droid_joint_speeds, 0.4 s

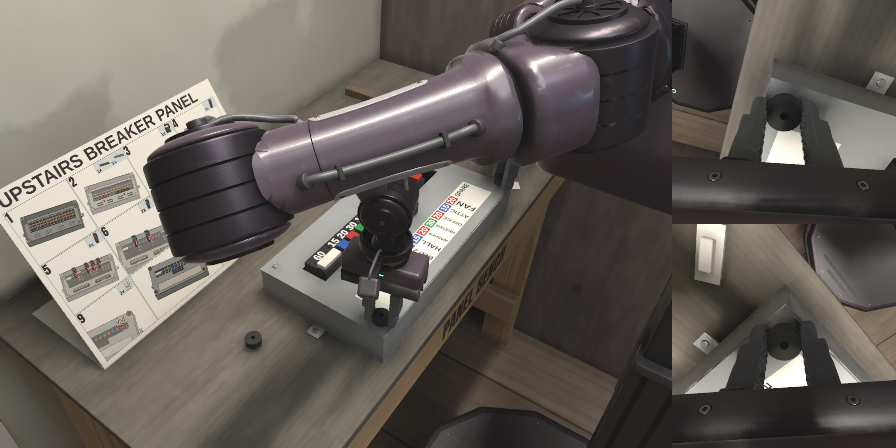R joints 67 65 -107 131 -65 -32 -83, 263 -222 905, 1 0 -100, -79 61 0, 25. L joints 78 56 -119 130 -62 -30 83, 266 195 906, 0 0 -100, 97 23 0, 26. Torso joints 851. Base. Camera -24 693 1572, 45 -61 -65, -81 -59 -1

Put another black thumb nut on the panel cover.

[-0.09, 0.01, 0.09, 0.00, -0.03, -0.03, 1.07, 1.00, 0.08, -0.06, -0.14, -0.02, 0.10, -0.01, -1.08, 1.00, 0.000, 0.000, 0.000, 0.000]
